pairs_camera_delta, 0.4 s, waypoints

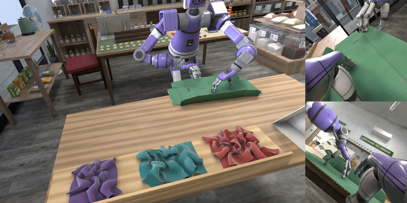R 306 -167 1284, 41 89 -19, 25 -31 -92, 56, tips 15 8 124, 21 79 125, 4 79 125, -12 80 122. L 448 -88 1203, 5 83 56, 99 -13 10, 96, tips 16 9 123, 21 -106 124, 4 -106 125, -13 -107 122. Base. Camera 658, -7 -82 -57

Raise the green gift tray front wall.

R: position x=+0 y=-7 z=-25 rotation rx=+7.5 ry=+0.8 rz=+4.9 grip=-15 thumb thumb_x=+0 thumb_y=+12 thumb_z=-1 index index_x=+0 index_y=+0 index_z=+0 middle middle_x=+0 middle_y=+0 middle_z=+0 ring ring_x=+0 ring_y=+1 ring_z=+0 | L: position x=+5 y=+9 z=+6 rotation rx=+0.9 ry=+0.7 rz=-2.2 grip=-11 thumb thumb_x=+0 thumb_y=-1 thumb_z=+0 index index_x=+0 index_y=+0 index_z=+0 middle middle_x=-3 middle_y=+9 middle_z=+3 | base forward=+0 left=+0 turn_left=+0.0
